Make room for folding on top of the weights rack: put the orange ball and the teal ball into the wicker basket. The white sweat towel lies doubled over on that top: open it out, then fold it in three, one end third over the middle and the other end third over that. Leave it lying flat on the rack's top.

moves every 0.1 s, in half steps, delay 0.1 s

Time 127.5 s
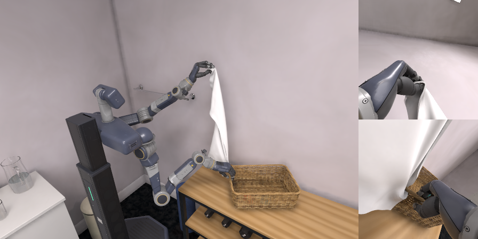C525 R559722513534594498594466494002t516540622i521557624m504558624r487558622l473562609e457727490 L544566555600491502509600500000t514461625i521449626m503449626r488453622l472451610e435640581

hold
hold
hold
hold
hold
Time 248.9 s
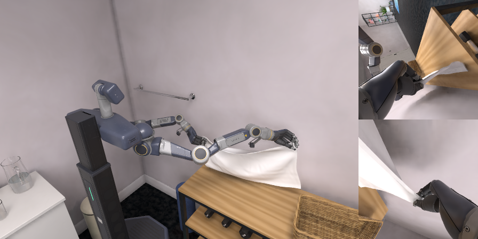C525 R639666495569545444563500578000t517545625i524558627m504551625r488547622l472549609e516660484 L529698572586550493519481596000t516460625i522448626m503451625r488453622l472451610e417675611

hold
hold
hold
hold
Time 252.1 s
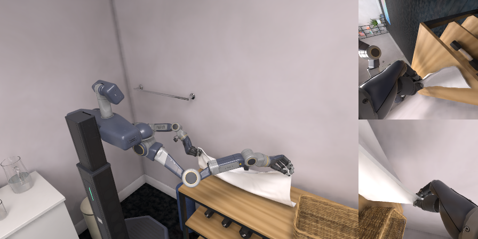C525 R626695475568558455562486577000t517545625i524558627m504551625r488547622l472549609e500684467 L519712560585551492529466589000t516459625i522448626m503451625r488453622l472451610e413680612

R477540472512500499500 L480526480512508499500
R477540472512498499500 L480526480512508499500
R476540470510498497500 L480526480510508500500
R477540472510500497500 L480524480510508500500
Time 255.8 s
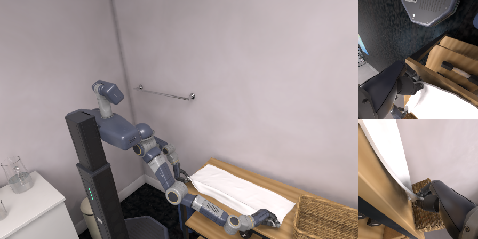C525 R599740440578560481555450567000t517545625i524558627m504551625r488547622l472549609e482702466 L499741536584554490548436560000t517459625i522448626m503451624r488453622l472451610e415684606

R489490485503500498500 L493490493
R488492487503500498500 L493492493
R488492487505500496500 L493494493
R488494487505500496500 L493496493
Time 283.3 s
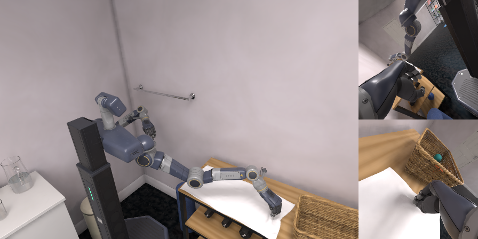C525 R606739460500600499577499436000t513550622i522548625m503552625r488552622l473554610e509700491 L432695597512594469467534588026t515474624i521433625m504433626r487433622l472430609e353691637

R521502478505494504500t502476503i500526502m499522500r500526501l498522501
R518506480504494505500t503472503i502526501m500518500r500518500l500519499
R511510485502496503500t501475502i499517500m501512500r501509499l501509499
R504512492i499508499m501508500r500505499l501507499
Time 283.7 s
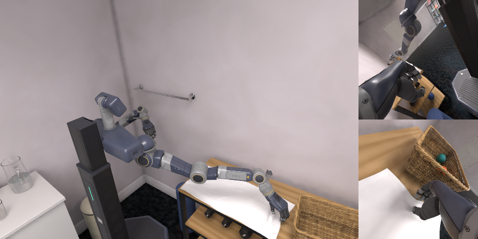C525 R611741456496600502580504440035t516523625i523574626m503572625r487574622l472575610e514686486 L432695597512594469467534588026t515474624i521433625m504433626r487433622l472430609e353691637

R498514497r500504499
R497514500
R497512502
R497508502
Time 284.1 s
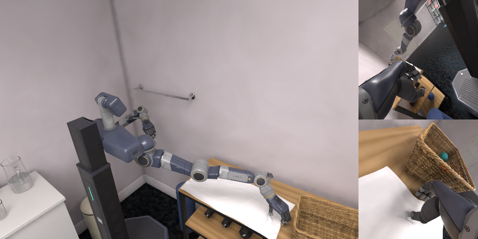C525 R611744456496600502580504440046t515516625i521577626m504577625r487578621l472580609e514685486 L432695597512594469467534588026t515474624i521433625m504433626r487433622l472430609e353691637

R496506501
R496504501
Rt500500499
Ri499500500
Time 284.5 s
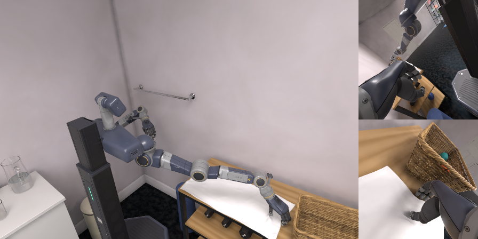C525 R611745456497600502580503440046t515516624i521577625m504577625r487578621l472580609e514684486 L432695597512594469467534588026t515474624i521433625m504433626r487433622l472430609e353691637

hold
R494504502r500497500l500496500
R492504503501500502500t501507500i500497500m500498500r500494500l500494500
Rt501514498i500493499m500496499
R491504504t502524495i500486498m500493499l500497500
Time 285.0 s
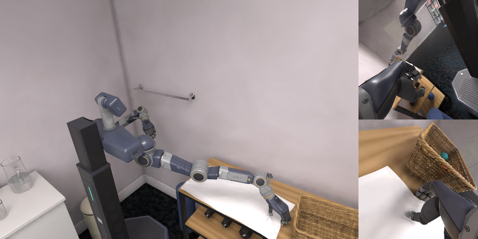C525 R611745456497600502580504440039t515522624i521576625m504576625r487573621l472575609e514686486 L432695597512594469467534588026t515474624i521433625m504433626r487433622l472430609e353691637

R489504505t502529491i500482496m501491498r500497500l500497500
R489502505t502522493i500485497m501491498r500495500l500495500
R491500504t501513496i500490498m500491499r500493500l500493500
R491498504t501506499r500493500l500493500
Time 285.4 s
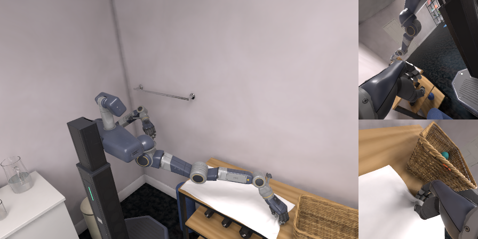C525 R609745457497600502580504440004t517545618i521562623m504565623r487567621l472569609e513690487 L432695597512594469467534588026t515474624i521433625m504433626r487433622l472430609e353691637

R491500504m500496500r500494500l500494500
R491500504t500504499i499492498m500497500r500495500l500495500
Rt500505499i499491498m500497500l500496500
R492500503t500506498i499490498m500496500r500497500
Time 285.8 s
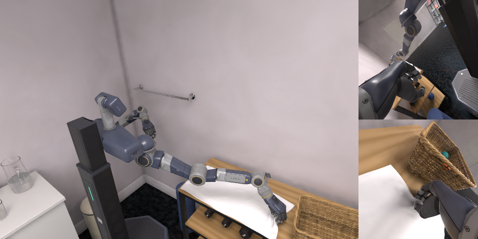C525 R608745458497600502580504440002t517544619i521562624m504561624r487561622l472563609e512693488 L432695597512594469467534588026t515474624i521433625m504433626r487433622l472430609e353691637

R491502504t500506498l500498500
Rt500504500i500492498r500497500l500498500
Rt500500501i500494499m500499500l500498500
Rt499498501i500495499r500498500l500498500
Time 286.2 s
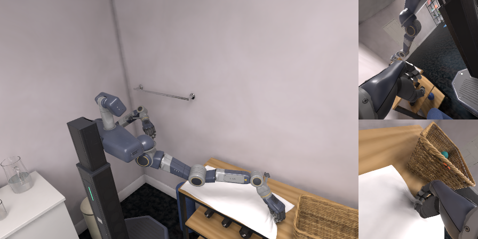C525 R608745458497600502580504440002t516544621i521561625m504560624r487558622l472560609e511695488 L432695597512594469467534588026t515474624i521433625m504433626r487433622l472430609e353691637

Rt499496501r500498500l500498500
Rm500499500l500498500
R497502502t500504499i500493498m500498500
Rt501513496i500490497m500496499
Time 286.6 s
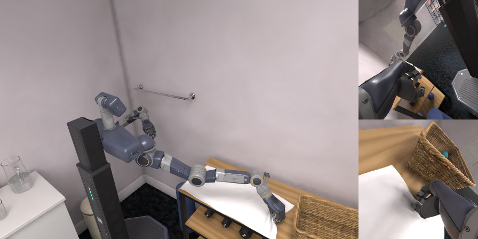C525 R608745458497600502580504440003t516541622i521558625m504559624r487556622l472557609e511695488 L432695597512594469467534588026t515474624i521433625m504433626r487433622l472430609e353691637

Rt502521491i500486495m500494498
R497500500t502522490i499485494m500494497r500499500l500499500
Rm501493497r500498500
R497498500t502522489i499484494l500498500
hold
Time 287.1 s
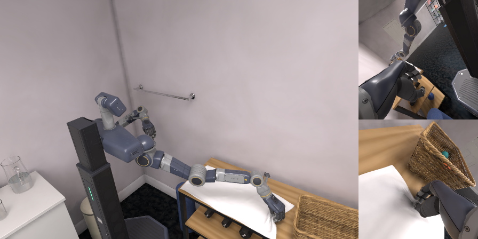C525 R608745458496600502580504440000t516543622i522559625m505557624r487554622l472556609e511695488 L432695597512594469467534588026t515474624i521433625m504433626r487433622l472430609e353691637

R497496500r500499500
R497492502t502522489m500493497r500499500
R495486504i498483493l500499500
R494478505r500499500
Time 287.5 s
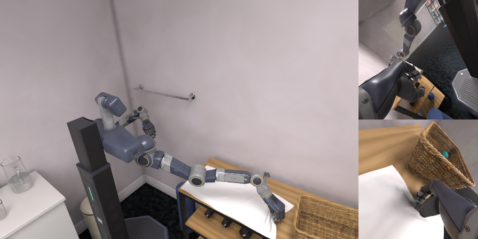C525 R607744458496600502580504440000t517543622i523558625m505557624r487553622l472555609e511695489 L432695597512594469467534588026t515474624i521433625m504433626r487433622l472430609e353691637

R491472504
R490472507t502523489m500493497
R489476508
R490486507
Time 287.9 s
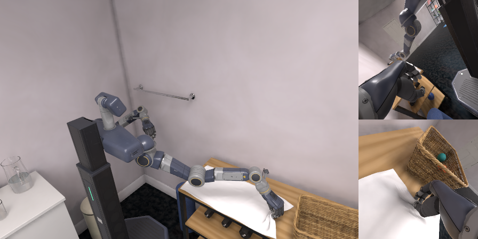C525 R606738460497600502580504440000t517543622i523558625m504557624r487552622l472554609e510698490 L432695597512594469467534588026t515474624i521433625m504433626r487433622l472430609e353691637

Rm500492497r500499500
hold
R499496498l500499500
Ri497482493
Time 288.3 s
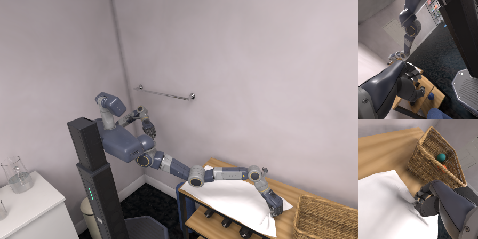C525 R605738460496600502580504440000t517543622i523558625m504556625r487552622l472554609e510698490 L432695597512594469467534588026t515474624i521433625m504433626r487433622l472430609e353691637

R497496500
R494494502498500497500
R494490505494500492500
R489486508492500489500
